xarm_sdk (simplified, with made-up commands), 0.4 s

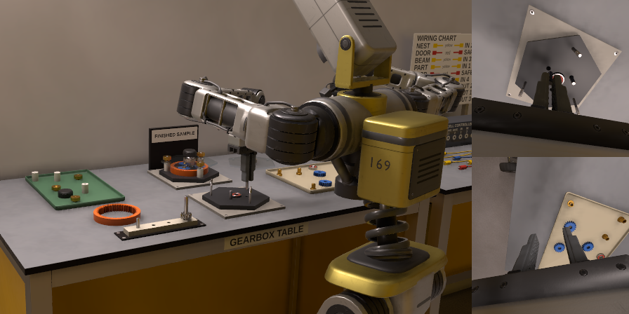R 318 -351 1022, 0 0 -100, 97 26 0, 40. L 428 -94 927, 0 0 -100, 9 100 0, 7. Base. Camera -666 1165 1409, 65 -72 -25, -73 -68 4
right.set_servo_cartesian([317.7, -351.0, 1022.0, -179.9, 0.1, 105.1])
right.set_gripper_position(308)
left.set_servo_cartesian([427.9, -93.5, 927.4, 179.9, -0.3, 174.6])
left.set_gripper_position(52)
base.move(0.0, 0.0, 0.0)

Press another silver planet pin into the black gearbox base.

left.set_servo_cartesian([428.4, -96.8, 912.0, 180.1, -0.1, 174.6])
left.set_gripper_position(0)
base.move(-0.2, 0.0, 0.0)
